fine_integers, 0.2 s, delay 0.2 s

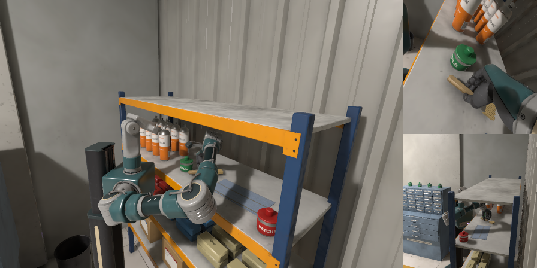R 345 140 1076, -1 0 -100, -38 92 1, 13, tips 14 28 124, 20 57 126, 4 55 126, -13 54 122, -28 52 109. Camera 427 -751 1490, -9 97 -24, 99 10 3
34455,13971,107634,6138,-30764,-79,1253,1435,2836,12419,1992,5663,12579,421,5514,12568,-1289,5362,12167,-2799,5167,10949

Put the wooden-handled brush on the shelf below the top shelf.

34462,13938,106727,6130,-30815,-127,35,1400,4688,11871,2030,4521,12134,468,4859,12242,-1247,5108,12054,-2793,5165,10950
